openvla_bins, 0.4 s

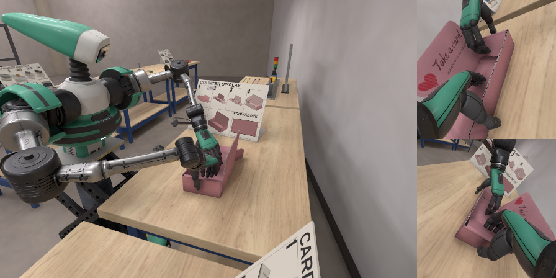R -25 142 753, 5 85 53, 33 -52 79, 48, tips 15 16 124, 21 79 125, 4 80 126, -13 79 121, -28 81 109. L -13 100 916, 2 90 44, -50 -37 79, 96, tips 16 8 123, 21 -106 124, 4 -107 125, -13 -107 122, -28 -103 103. Base. Camera 497, -1 -90 -43

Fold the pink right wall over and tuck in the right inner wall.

128 141 131 101 118 134 92 128 131 128 128 125 128 128 125 128 128 124 128 128 124 128 128 128 128 128 128 128 255 128 128 128 128 128 128 128 128 128 128 128 128 128 128 128 128 128 128
